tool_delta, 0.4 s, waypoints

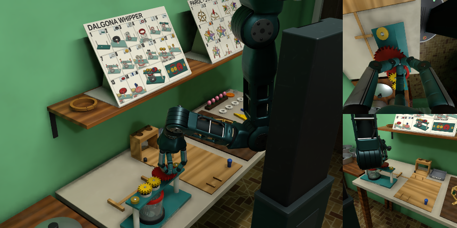R 0 728 1013, -1 100 2, 23 2 -97, 4, tips 0 -10 152, 9 5 152, -10 5 152. Base. Camera 1698, 0 45 89, 100 0 0

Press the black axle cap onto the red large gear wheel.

R501500483500500500512t500494500i505503500m495503500 B500500500
